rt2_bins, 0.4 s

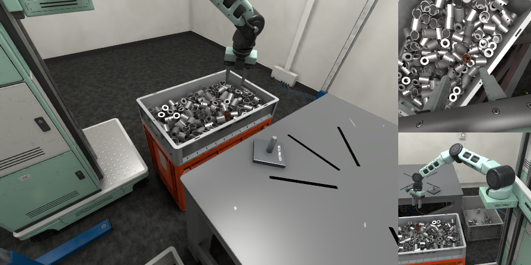R 707 -470 701, 13 20 -97, 72 -70 -5, 53. Camera 175 -966 1078, 42 58 -69, 82 -57 2

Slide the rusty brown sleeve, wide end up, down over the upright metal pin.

0 127 128 98 128 128 128 132
